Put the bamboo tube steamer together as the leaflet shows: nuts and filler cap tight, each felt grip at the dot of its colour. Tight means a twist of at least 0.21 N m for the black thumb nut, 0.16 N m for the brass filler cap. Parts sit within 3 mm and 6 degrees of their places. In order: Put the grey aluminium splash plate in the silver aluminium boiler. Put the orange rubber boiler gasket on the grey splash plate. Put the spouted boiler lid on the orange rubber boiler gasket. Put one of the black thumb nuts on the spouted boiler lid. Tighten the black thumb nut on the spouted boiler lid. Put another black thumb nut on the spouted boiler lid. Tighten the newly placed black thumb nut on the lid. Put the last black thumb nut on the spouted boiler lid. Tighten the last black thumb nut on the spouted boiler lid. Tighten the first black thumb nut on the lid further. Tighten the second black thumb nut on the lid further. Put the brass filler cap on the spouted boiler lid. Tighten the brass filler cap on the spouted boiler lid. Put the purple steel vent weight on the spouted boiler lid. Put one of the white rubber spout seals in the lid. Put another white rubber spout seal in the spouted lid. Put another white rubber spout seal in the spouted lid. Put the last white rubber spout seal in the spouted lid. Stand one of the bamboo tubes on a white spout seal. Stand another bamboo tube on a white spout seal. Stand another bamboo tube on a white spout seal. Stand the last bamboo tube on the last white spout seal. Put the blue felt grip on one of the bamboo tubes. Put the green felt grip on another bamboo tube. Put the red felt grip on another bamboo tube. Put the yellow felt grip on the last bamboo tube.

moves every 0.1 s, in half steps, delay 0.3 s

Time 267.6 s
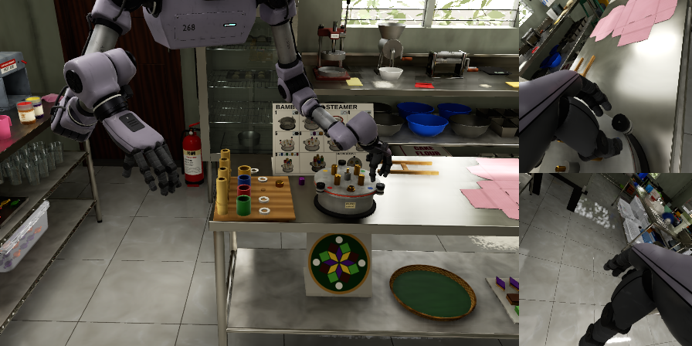C525 R446598452500600500589500455096t515488623i526605624m505606625r484606622l460602603e384591519 L601666593500600500431499428044t516483624i523424625m505424625r489460566l473462559e531600635

L500508500501500498500
hold
hold
L498500504500502500500t499498500i500501500m500501500
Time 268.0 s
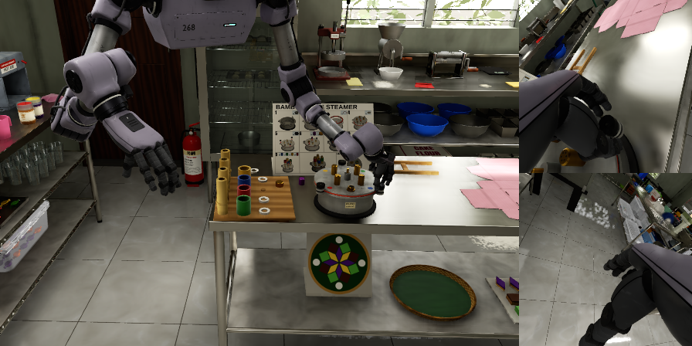C525 R445598452500600500589500455096t515488623i526605624m505606625r484606622l460602603e384591519 L603672593499600500434499425044t516483624i523424625m505424625r489460566l473462559e531601631

L497500505500504500500t499495500i500505500m500505500
L497500505500506500500t500492500i499508500m500508500
L499500502500506500500t500490500i499510500m500510500
L500500500500506500500t500489500i499511500m500511500
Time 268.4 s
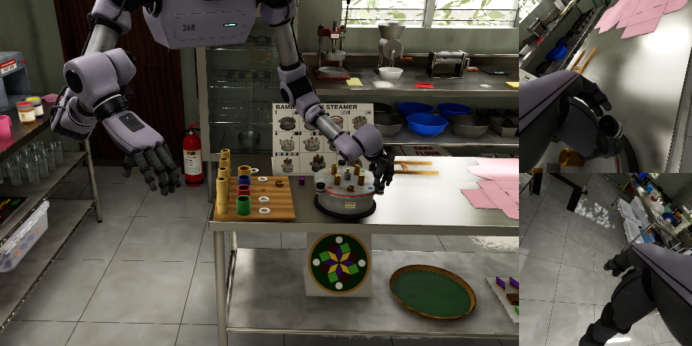C525 R446598452500600500589500455096t515488623i526605624m505606625r484606622l460602603e384591519 L603672594500600500433500426043t515482624i523424625m505424625r489460566l473462559e531601632

L500500500500506500500i499510500m500510500
Lt501494498i500501499m500501499
L500500500500510500500t502481494i500506497m500504497r500500497l500500498
L500500500500540500500t503470488i499511495m500509494
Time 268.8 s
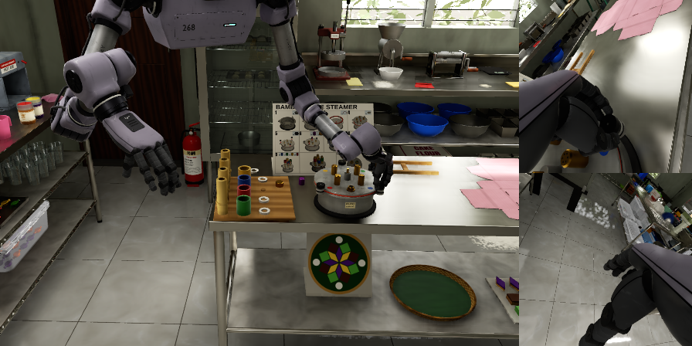C525 R445598452500600500589500455096t515488623i526605624m505606625r484606622l460602603e384591519 L603672594500600500430500429024t515474625i522434626m505436625r489460566l473462559e530601633

L502498501500572500500i499513496r500500497l500500497
L501498503500588500500t503471489i499516495m500514494r500500497
L503496504500590500500l500500498
L503496504500592500500r500500497l500500498
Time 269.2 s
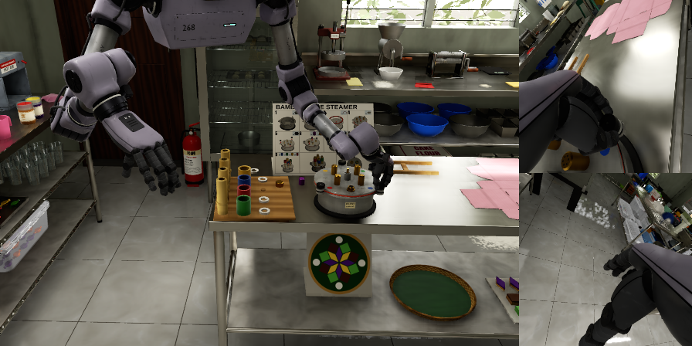C525 R445598451500600500589500455096t515488623i526605624m505606625r484606622l460602603e384591519 L603673594500600500422500438022t515472624i522434625m505436625r489460563l473462558e529600636

L502498501498592499500m500513495r500499497l500500498
L502498501498592499500
L501498503497590501500r500499497l500499498
L502498501499586502500
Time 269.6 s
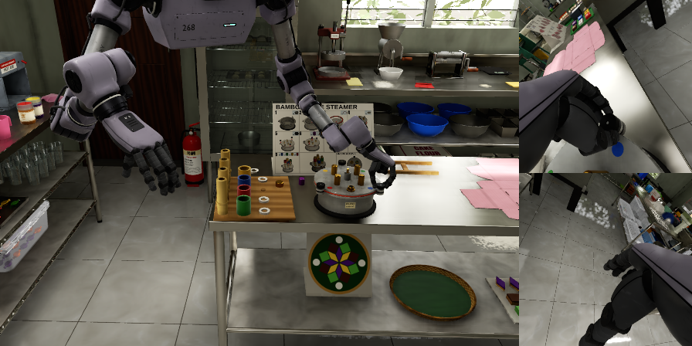C525 R445598452500600500589500455096t515488623i526605624m505606625r484606622l460602603e384591519 L603672594500600501400500505021t516472624i522435625m505437624r489460560l473462555e530592655

L502498501500580500500
L502498501500576500500t501471489r500499499l500499498
L503498504499572502500
L503498504499568502500
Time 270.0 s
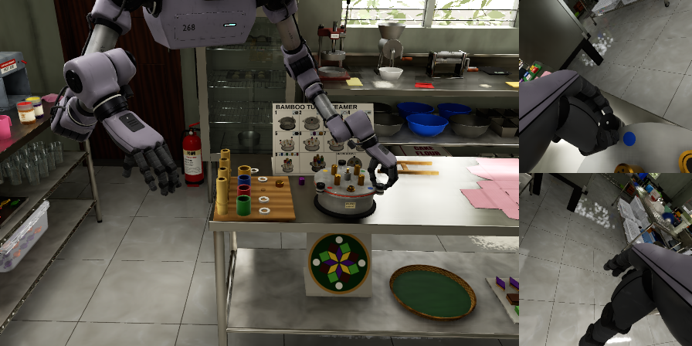C525 R446598452500600500589500455096t515488623i526605624m505606625r484606622l460602603e384591519 L603672594500600501422499563021t516471624i522434625m505437625r488459557l473461553e538583663

L501498503500564500500
L501498503500566500500
L501498503502568501500
L501498503501576503500
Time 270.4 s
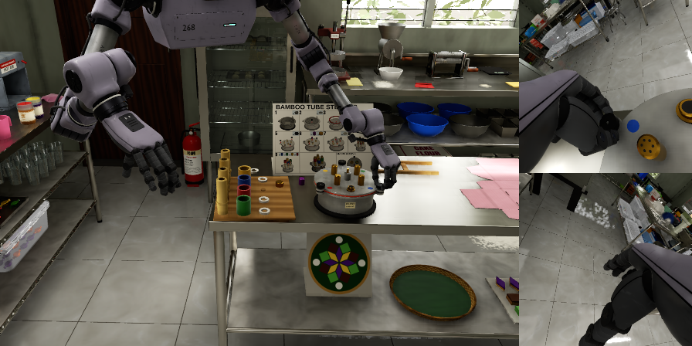C525 R445598452500600500589500455096t515488623i526605624m505606625r484606622l460602603e384591519 L603673594500600500457500590021t516471624i522434625m505436625r488458556l472461551e548577664

L502498501501586503500
L500498500499592502500
L499498502499592502500
L499498502501592503500
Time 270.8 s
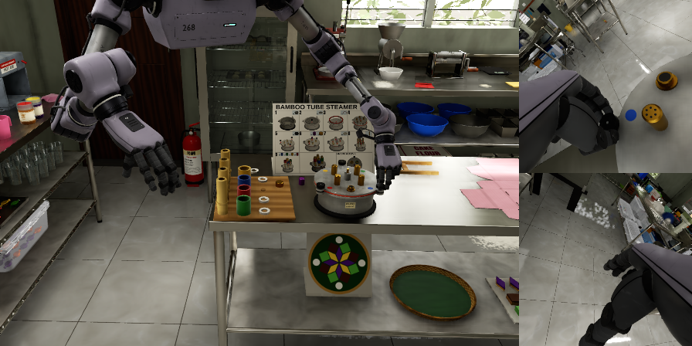C525 R445598452500600500589500455096t515488623i526605624m505606625r484606622l460602603e384591519 L603672594501600501513499599021t516471624i522434625m505436625r488458556l472461551e561574656

L500498500502594501500
L500500500502592501500
L499500502502590501500
L497498501504570502500t499472489i499518494r500499500l500499500
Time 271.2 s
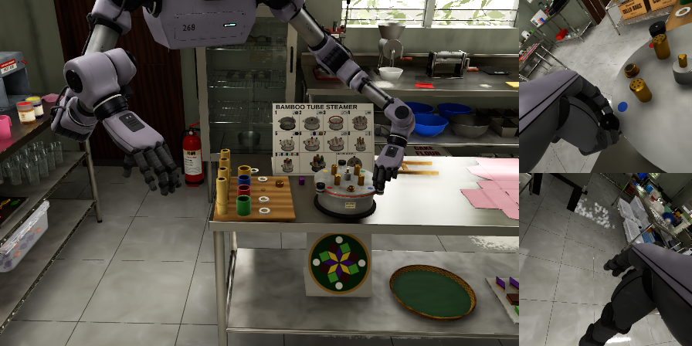C525 R446598452500600500589500455096t515488623i526605624m505606625r484606622l460602603e385591519 L603672594501600499570500571021t516471624i522434625m505436625r488458556l472461551e564581640

L499500502500476500500
hold
hold
hold
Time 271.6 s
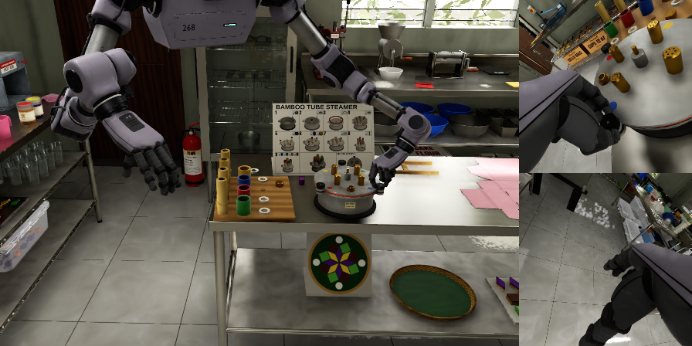C525 R446598451500600500589500455096t515488623i526605624m505606625r484606622l460602603e384591519 L603672593500600499596500527021t518471624i522434625m505437625r488457556l472460551e565584630

hold
L503500499502502501500
L502500501503506499500
L502500501503514499500
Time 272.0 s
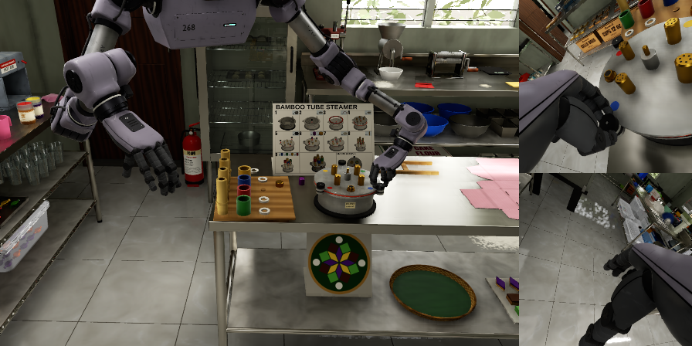C525 R445598452500600500589500455096t515488623i526605624m505606625r484606622l460602603e384591519 L603672594500600499588500547021t513471624i522434625m505435625r488457556l472460551e565583633

L502500501500522500500
L502500501500526500500
L500500500500526500500
L501500503501520498500
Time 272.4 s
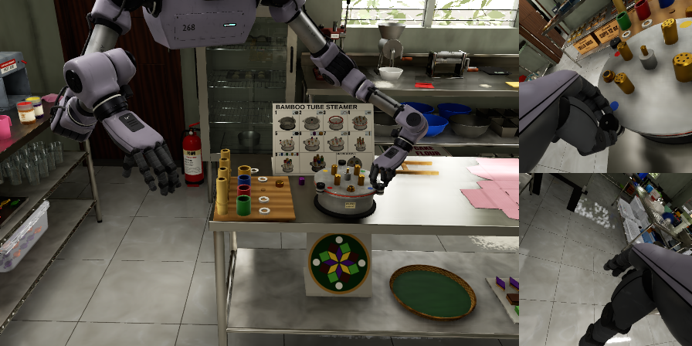C525 R445598452500600500589500455096t515488623i526605624m505606625r484606622l460602603e384591519 L603672594500600500590500543021t514471624i522434625m505435625r488457556l472460551e565583631

L500500500500498500500
L499500502500490500500
hold
hold
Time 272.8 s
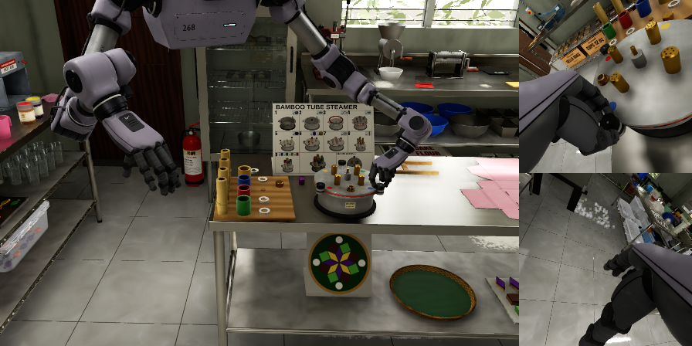C525 R445598451500600500589500455096t515488623i526605624m505606625r484606622l460602603e384591519 L603672594501600499596500528021t516471624i522434625m505436625r488457556l472460551e565585627

hold
L500500504502504501500
L500500504502506501500
L500500504502514501500
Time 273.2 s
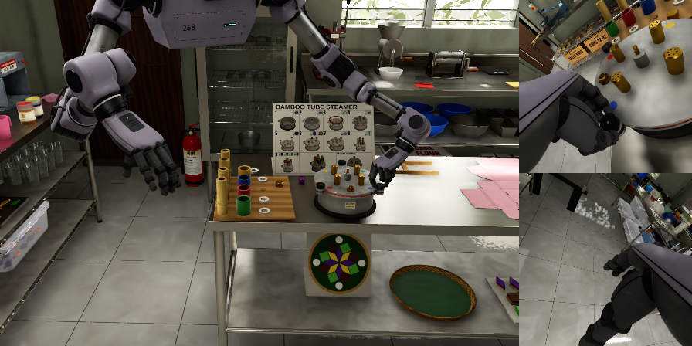C525 R446598452500600500589500455096t515488623i526605624m505606625r484606622l460602603e384591519 L603672594500600499595500533021t515471624i522434625m505436625r488457556l472460551e565584628

L500500504502522501500
L499500506502520501500
L499500506503514499500
L500500509503512499500
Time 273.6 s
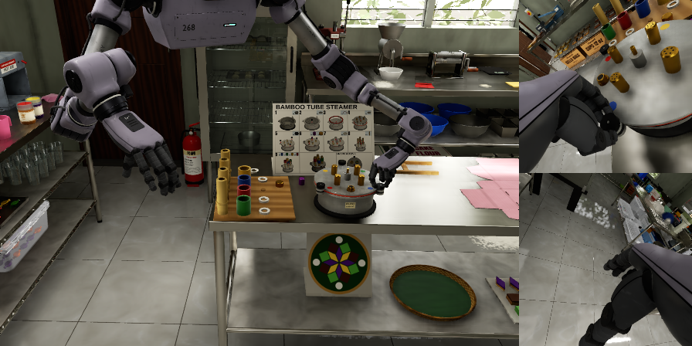C525 R445598451500600500589500455096t515488623i526605624m505606625r484606622l460602603e384591519 L603672593500600499597500526020t513470624i522434625m505437625r488457556l472460551e565585626

L500500509500510500500t505473490
L500500509500510500500
L500500509502510501500
L500500509503510499500
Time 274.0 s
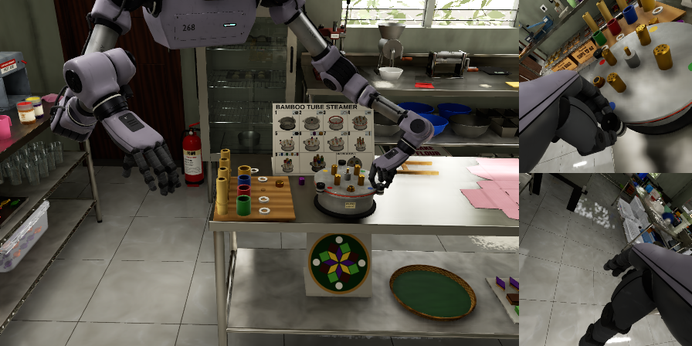C525 R445598451500600500589500455096t515488623i526605624m505606625r484606622l460602603e384591519 L603672593500600500599500517020t513470624i522434625m505438624r488457556l472460551e565586623

L500500509503510499500
L501500512502510501500
L501500512502512501500
L501500512503510499500
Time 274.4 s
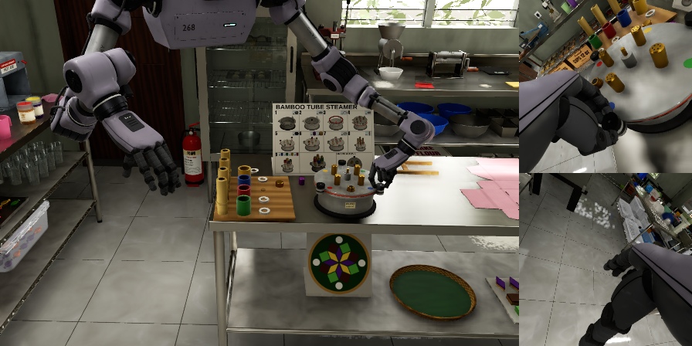C525 R445598451500600500589500455096t515488623i526605624m505606625r484606622l460602603e384591519 L603672593500600500600500510020t515471624i522433625m505439624r488457556l472460551e564586621

L500500504500498500500m500509495
hold
hold
hold
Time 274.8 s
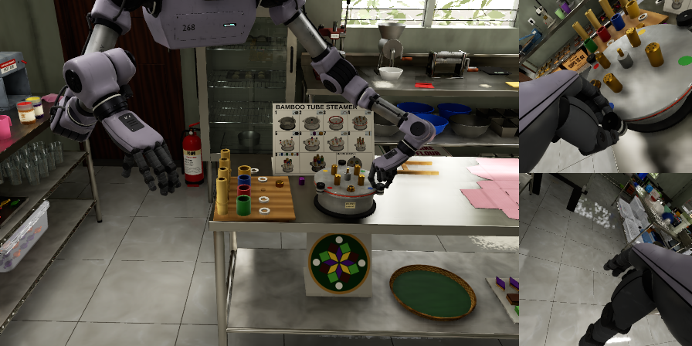C525 R445598451500600500589500455096t515488623i526605624m505606625r484606622l460602603e384591519 L603672593500600499600500506019t516471624i522433625m505439624r488457556l472460551e564586620

hold
L499500502500500500500
hold
hold
Lt501472489i498519493m500508496
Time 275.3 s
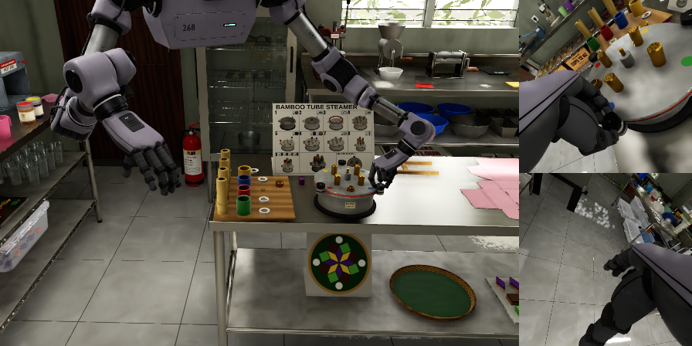C525 R446598452500600500589500455096t515488623i526605624m505606625r484606622l460602603e384591519 L603672593500600499600501508020t516471624i522433625m505439624r488457556l472460551e564586620

L500500500500500500500
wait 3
L501500503500500500500t500476492i499517495m500507498
L500500504500498500500t500490497i499507498m500503499
L500500504502496501500t500501500i500499500m500500499
L500500504502496501500m500500499
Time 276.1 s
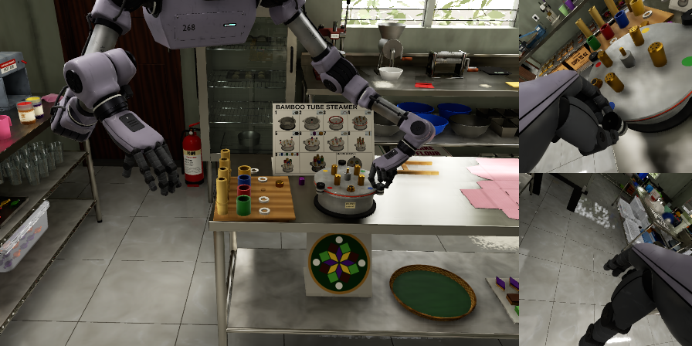C525 R446598452500600500589500455096t515488623i526605624m505606625r484606622l460602603e384591519 L603672593500600499600500509019t516471624i522433625m505439624r488457556l472460551e564586620

L500500504500496500500t500501500m500500499
L501500503500488500500i500499500m500499500
L501500503500452500500t500502500i500498500m500498500
L500500504500414500500t500506500i501494500m500493500r500501502l500501502
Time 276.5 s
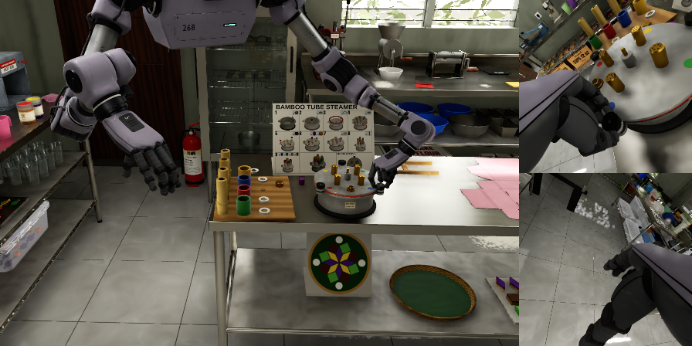C525 R445598452500600500589500455096t515488623i526605624m505606625r484606622l460602603e384591519 L603672593499600500599501512023t515473624i522431625m505438624r488457556l472460551e565586621

L500500504500394500500t500509500i501493500m500490501r500502506l500501504
L500498500497396501500t500506500i500495500m500490501r500503507l500501504
L497498496496434500500i500499500m500495501r500502507l500501505
L498498499497472501500i500501500l500501504
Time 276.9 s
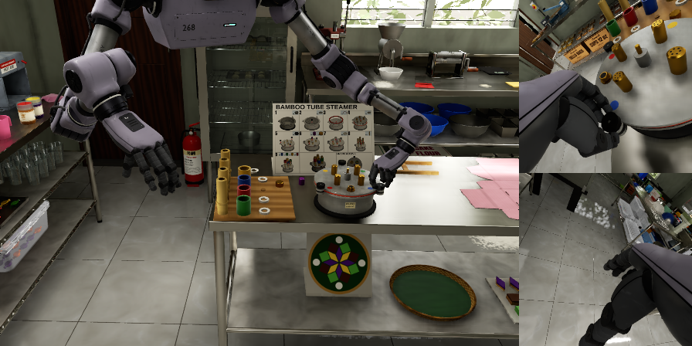C525 R446598452500600500589500455096t515488623i526605624m505606625r484606622l460602603e384591519 L603673594500600500586500551031t515476624i523428625m505433624r488457557l472460552e564582636

Lr500500503l500501504
hold
Lt500498500i500502500m500502500
L498502504500502500500t500495500i499505500m500505500
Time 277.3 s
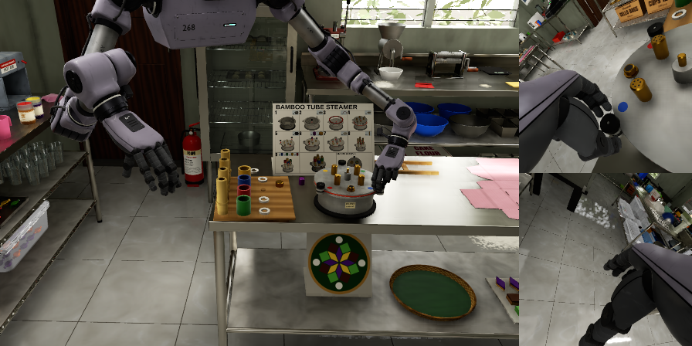C525 R445598452500600500589500455096t515488623i526605624m505606625r484606622l460602603e384591519 L603672593500600500560500580041t515481624i523425626m505426625r489460565l473462558e564579645

L495504504501504498500t500491500i499509500m500508500
L496502503501506498500t500489500i499510500m500510500
L499500502500506500500t500490500i499511500m500511500
L501500498500504500500t500502500i500503500m500501500
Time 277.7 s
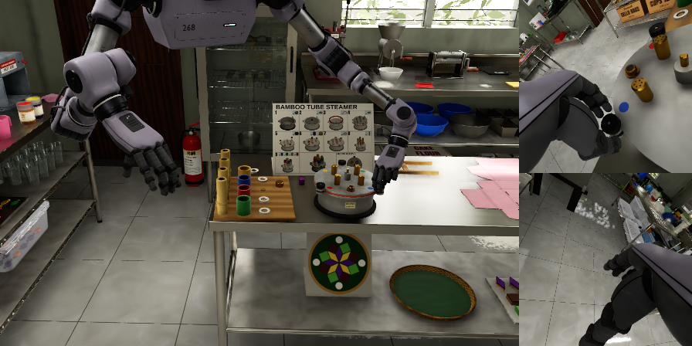C525 R445598452500600500589500455096t515488623i526605624m505606625r484606622l460602603e384591519 L603672594500600499560501580037t515479624i523427626m505428625r489460566l473462559e564579645

L500502500500504500500t501490497i500506498m500504497r500500499l500500499
L500502500500506500500t502475492i499515495m500513494r500500497l500500497
L500500500500506500500t502471490i499516494m500515494
L500500500500506500500t502474491i499515495r500500497
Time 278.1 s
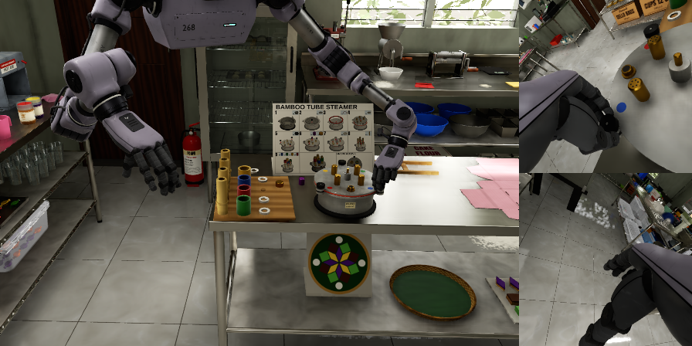C525 R445598452500600500589500455096t515488623i526605624m505606625r484606622l460602603e384591519 L603673594501600500563500577023t515474625i522436626m505436626r489460566l473462559e563579644

L500500500500508500500t502471489i499516495r500500497l500500498
L500500500500516500500t502469487i499517494m500514494l500500498
L500500500500522500500r500500497l500500498
L499500502500528500500r500499497l500499498
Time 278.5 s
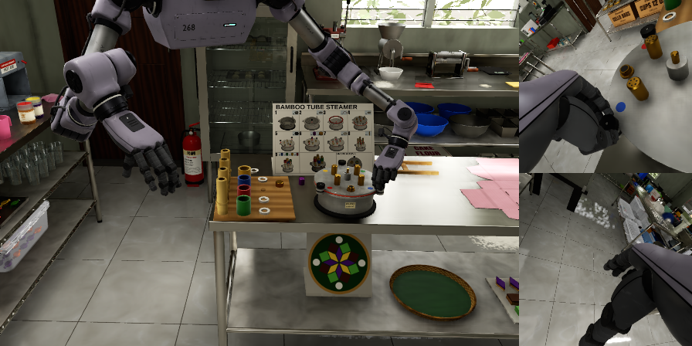C525 R446598452500600500589500455096t515488623i526605624m505606625r484606622l460602603e384591519 L603673594500600499567500575018t516471624i522438625m505438625r489460562l473462556e564580643

L499500502500528500500
L499500502500522500500t499469487r500499497l500499498
L499500502502514501500
L499500502502510501500t497469488m500514494r500499498l500499498
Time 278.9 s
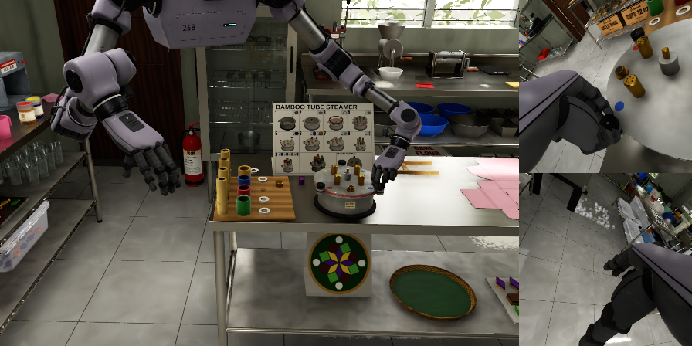C525 R446598452500600500589500455096t515488623i526605624m505606625r484606622l460602603e384591519 L603673594500600499578500563020t519471624i522436626m505437625r488459559l473461554e564582638

L500500500500510500500
L500500500500510500500
L498500499501512498500t496470488i499518494r500499500
L500500500501518498500
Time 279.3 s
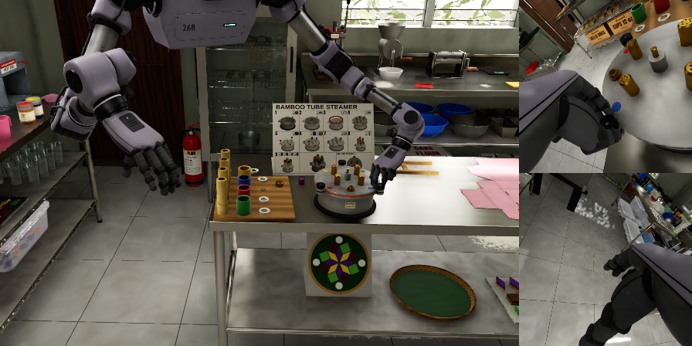C525 R446598452500600500589500455096t515488623i526605624m505606625r484606622l460602603e384591519 L603673594500600499583501555020t519471625i522436626m505437625r488458556l472460552e564582636

L501500498500524500500
L501500498500522500500t495471488i499516494
L500500500500490500500
hold
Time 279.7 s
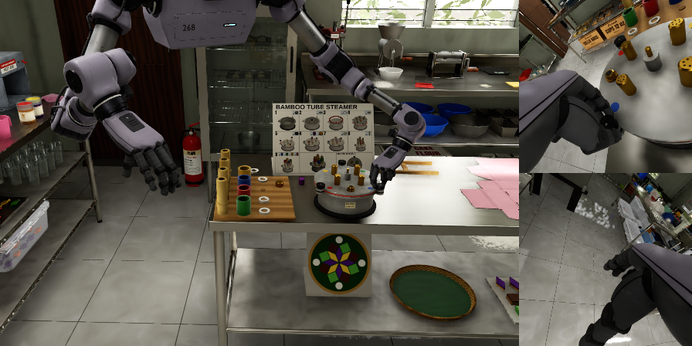C525 R445598452500600500589500455096t515488623i526605624m505606625r484606622l460602603e384591519 L602673594501600499587500549020t519471625i522437626m505436626r488457556l472460551e564583634

hold
hold
hold
L503500499500504500500t500468488i499517494
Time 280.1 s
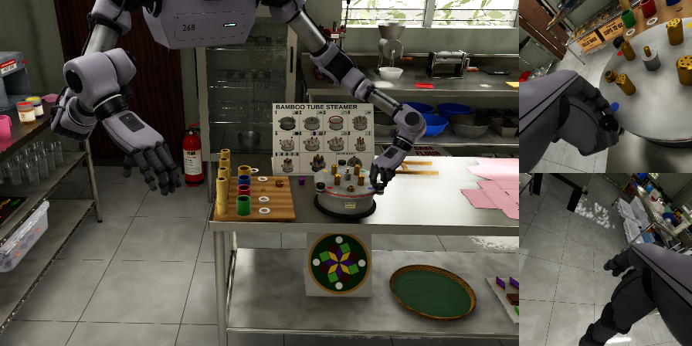C525 R445598452500600500589500455096t515488623i526605624m505606625r484606622l460602603e384591519 L602673594500600499587500549021t514472624i522437626m505437626r488457556l472460551e564583634

L503500499503508499500
L503500499503516499500
L502498501500524500500
L502498501500528500500
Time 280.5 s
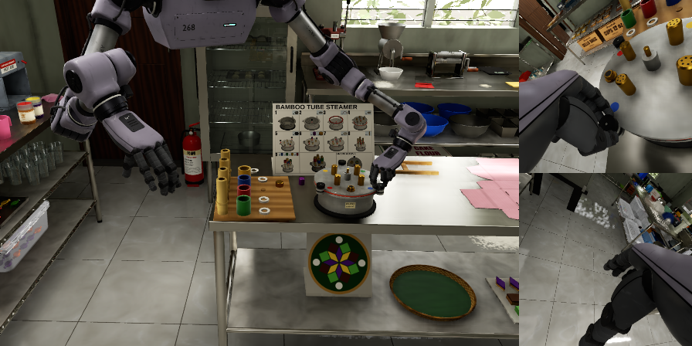C525 R445598452500600500589500455096t515488623i526605624m505606625r484606622l460602603e384591519 L602673594500600500588500547021t514472624i522436626m505436626r488457556l472460551e564583633

L500500500500490500500
hold
hold
Lt503469488m500516492
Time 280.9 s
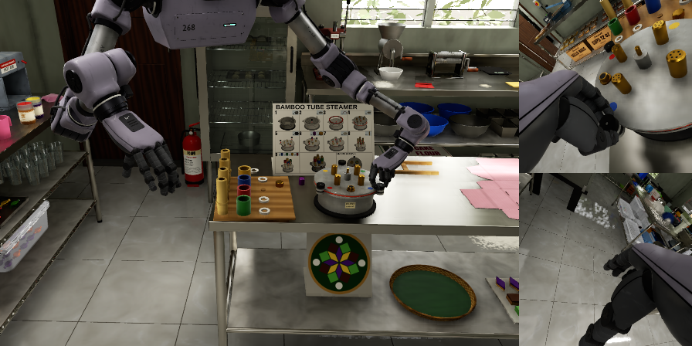C525 R445598452500600500589500455096t515488623i526605624m505606625r484606622l460602603e384591519 L603673594500600500593500536021t515472624i522436626m505437625r488457556l472460551e565584629

hold
Lt502482495i499510497m500509496
L501500498500500500500t500498500i500501500m500501500
L501500498500496500500t499500500i500499500m500499500
L500500500501494498500t499500500
L500500500501496498500t499500500i500499500m500499500
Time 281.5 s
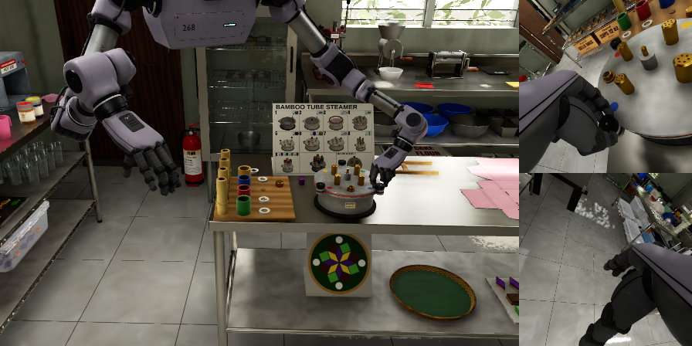C525 R445598452500600500589500455096t515488623i526605624m505606625r484606622l460602603e384591519 L603673594500600500589500545022t514472624i522436626m505436625r488457556l472460551e565583632

L500500500500496500500m500499500
L500500500500480500500t500504499i500496499m500495500
L500500500500452500500t501507499i501492499m500493500r500502504l500501504
L499500502500446500500t502508499i501490499m500492500r500501505
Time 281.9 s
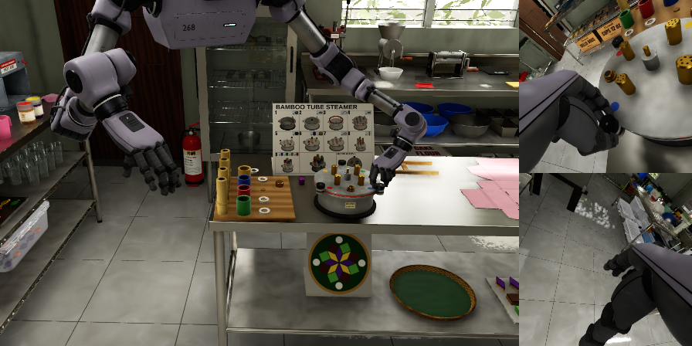C525 R445598452500600500589500455096t515488623i526605624m505606625r484606622l460602603e384591519 L603673594501600500588499548025t513474625i522434626m505434626r488457556l472460551e564583633

L499500502499466502500t502504500i501494500r500501505l500501505
Li500499500r500501505l500501504
Lr500501505l500501504
Lt500499500r500501504
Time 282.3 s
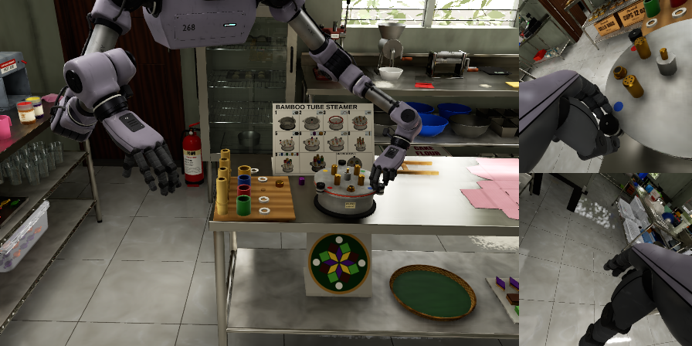C525 R446598452500600500589500455096t515488623i526605624m505606625r484606622l460602603e384591519 L603673594500600501571499571041t514481624i523425625m505427626r488458560l473461555e564580642

L502500501t500496500i500502500m500504499
L502500501498504499500t500495500i500505500m500506499
L502500501498506499500
L502500501501506498500t500496500i500505500m500505500
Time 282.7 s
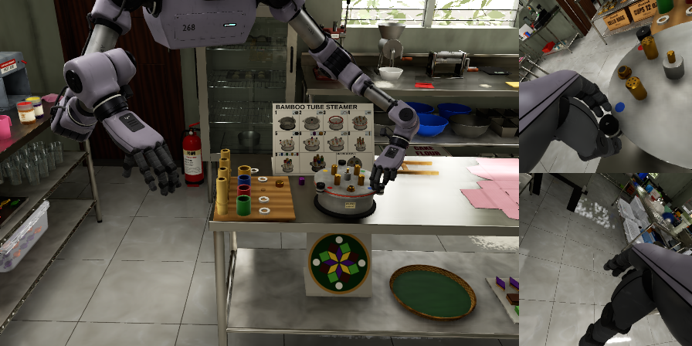C525 R445598452500600500589500455096t515488623i526605624m505606625r484606622l460602603e384591519 L603673594500600500569500572041t515481624i523425625m505425626r489459565l473462559e564580642

L500500500500506500500t500497500i500505500m500504500
L498500499500506500500t500497500i500505500m500504500
L499500502500504500500t500496500i500505500m500505500
L500500500500506500500t500496500i500500499m500499500
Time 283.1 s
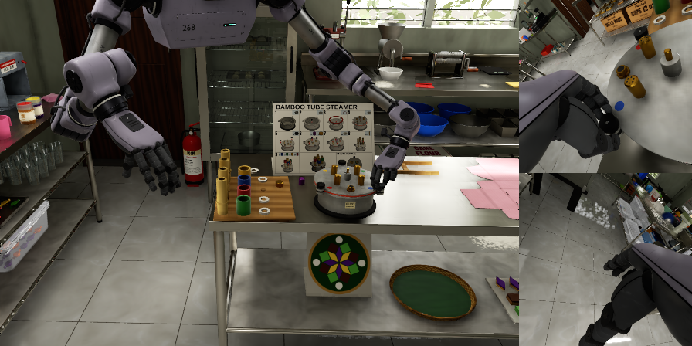C525 R446598452500600500589500455096t515488623i526605624m505606625r484606622l460602603e384591519 L603672594501600500572499570029t515476624i522431625m505432625r489460566l473462559e564580641

L502500501500506500500t500496499i500503499m500501499
L500500500502506501500t501485496i499509498m500507497r500500498l500500498
L500500500500508500500t502475491i499516496m500514495r500500497
L500500500500516500500t503472489i499517495m500515494l500500497
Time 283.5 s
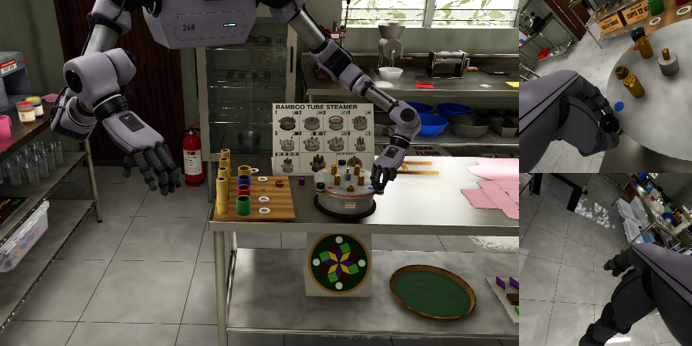C525 R445598452500600500589500455096t515488623i526605624m505606625r484606622l460602603e384591519 L603672594501600499575500567026t515474625i522433625m505433625r489460566l473462559e564581640

L499498502500522500500t503473490m500513495r500500497
L500498500500526500500t502479493i499514496m500511496r500500497l500500498
L499500502500526500500t502476491i499515495l500500498
L501498503502526501500t502473490i499517495m500512495r500500497l500500498
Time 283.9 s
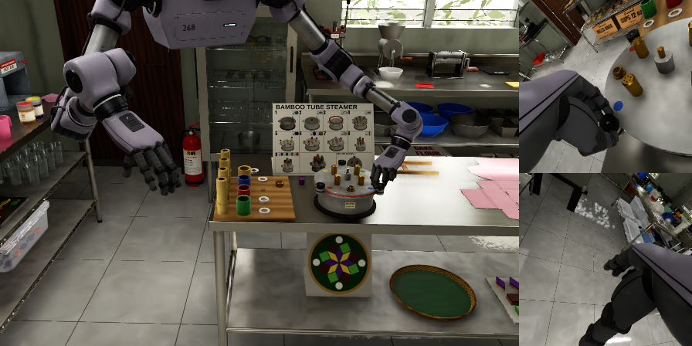C525 R446598452500600500589500455096t515488623i526605624m505606625r484606622l460602603e384591519 L603673594500600499580500560022t515472624i522434625m505436625r489460563l473462557e564582637

L501498503503526499500t501471489i499518494m500513495l500499498
L499498502501526498500t500472489m500513494r500499497l500499498
L501498503500526500500l500499498
L501500503502526501500t499472489r500499498l500499498
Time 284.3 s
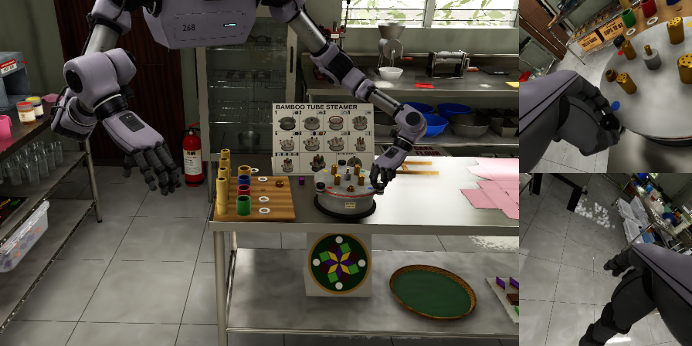C525 R445598452500600500589500455096t515488623i526605624m505606625r484606622l460602603e384591519 L603672594500600499590500545021t517471624i522434626m505436625r489460559l473462554e565584631

L501500503502524501500
L500498504500518500500
L500498504500512500500t496472489m500511495r500499499l500499499
L500500504501510498500
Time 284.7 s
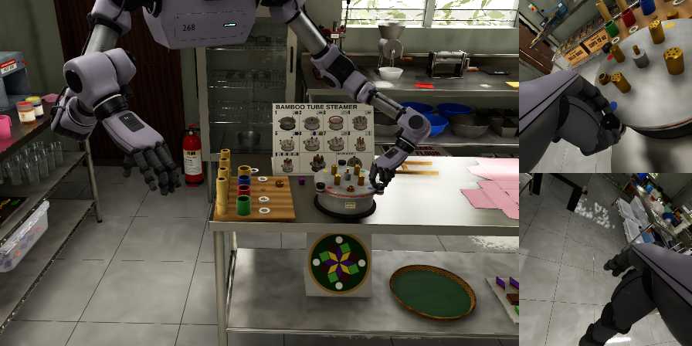C525 R445598451500600500589500455096t515488623i526605624m505606625r484606622l460602603e384591519 L603672594500600499596500528020t519471624i522434626m505437624r488458557l472461552e565585626

L500500504503510499500
L500500504502510501500
L500500504500508500500t495472489
L499500502500500500500
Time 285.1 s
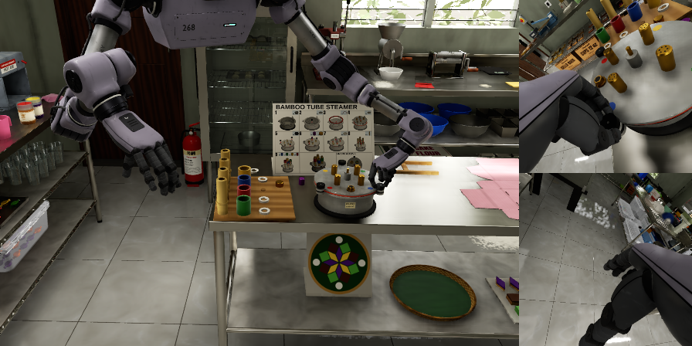C525 R446598452500600500589500455096t515488623i526605624m505606625r484606622l460602603e384591519 L603672594500600499598500520020t519471624i522434626m505437624r488458556l472460551e564585624

hold
Lt494472489
hold
hold
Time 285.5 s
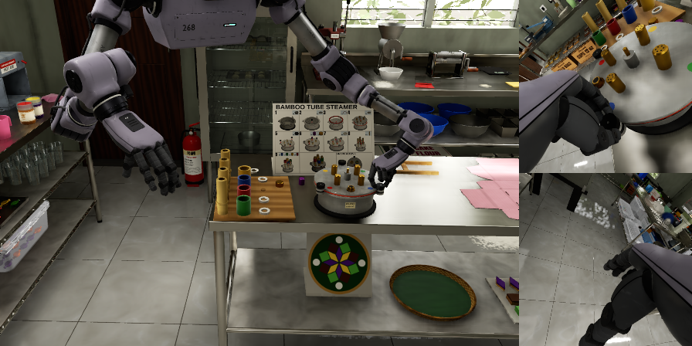C525 R446598452500600500589500455096t515488623i526605624m505606625r484606622l460602603e384591519 L603672594500600499598500518020t519471624i522434626m505437624r488457556l472460551e564586624

Lt495476491i499515495m500510496
Lt498490497i500506498m500504498
Lt501500500i500499500m500501500
Lt500501500m500499500
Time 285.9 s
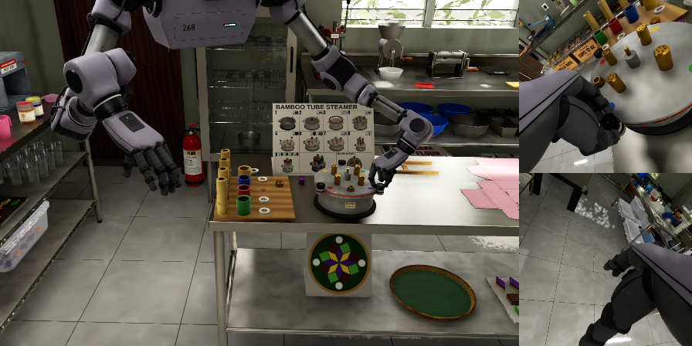C525 R446598452500600500589500455096t515488623i526605624m505606625r484606622l460602603e384591519 L603672594500600500598500519021t517472624i522434625m505437624r488457556l472460551e564586624

hold
L501500503t499500500i500499500m500499500
Lt499501500i500498500m500498500
Lt499505500i501494500m500494500r500501502l500501502
Lt498510500i501492500m500489500r500501505l501502505
Lt498508500m500488500r500502508l501503505
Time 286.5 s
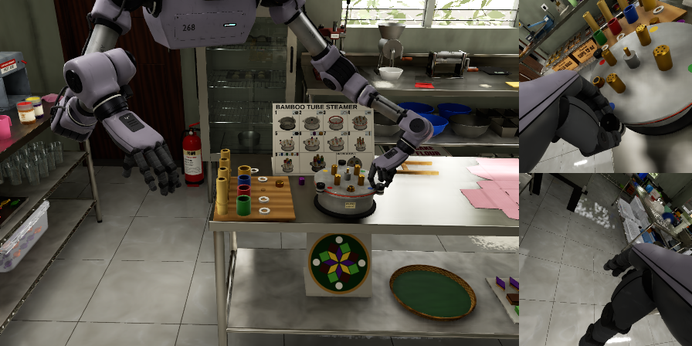C525 R445598452500600500589500455096t515488623i526605624m505606625r484606622l460602603e384591519 L603672594500600500598500518026t518474624i522431626m505434625r488457556l472460551e565586623

Lm500494500r500502506l500502505
Lr500501505l500501504
Lr500500503l500500503
hold
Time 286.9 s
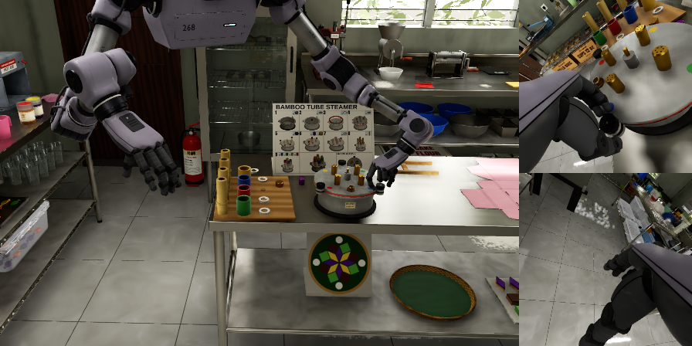C525 R446598452500600500589500455096t515488623i526605624m505606625r484606622l460602603e384591519 L603672594500600500598500518045t516483624i523424626m505422625r489460563l473463556e565586623

L498498499l500500501
hold
hold
L502498501
